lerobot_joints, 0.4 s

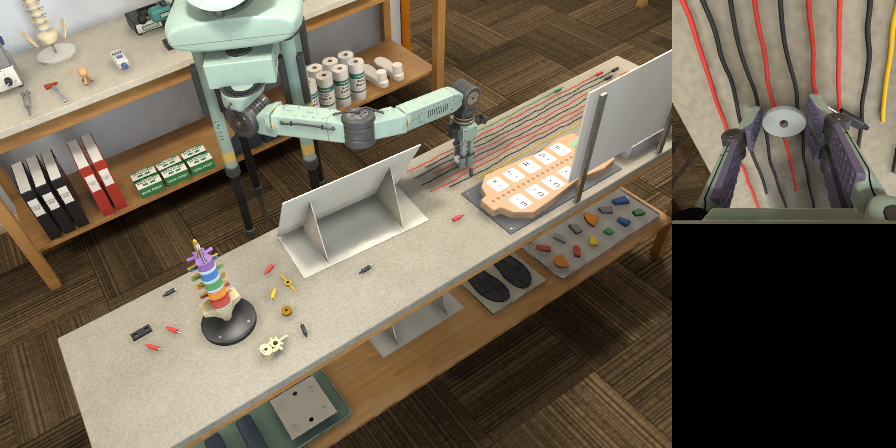R joints -59 94 -98 63 -83 85 11, 220 650 780, 0 0 -100, 94 35 -1, 44. Torso joints 617. Base. Camera 1717 347 2039, -70 -7 -71, 2 99 -11
{"j1.pos": -59.3, "j2.pos": 93.6, "j3.pos": -97.7, "j4.pos": 62.8, "j5.pos": -82.9, "j6.pos": 84.9, "j7.pos": 11.0, "grip.pos": 37, "t1.pos": 617.3, "forward.pos": 0.0, "left.pos": 0.0, "turn_left.pos": 0.0}

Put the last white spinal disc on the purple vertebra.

{"j1.pos": -51.2, "j2.pos": 99.4, "j3.pos": -94.3, "j4.pos": 75.4, "j5.pos": -79.5, "j6.pos": 88.2, "j7.pos": 19.6, "grip.pos": 34, "t1.pos": 617.3, "forward.pos": -0.1, "left.pos": 0.2, "turn_left.pos": 0.0}
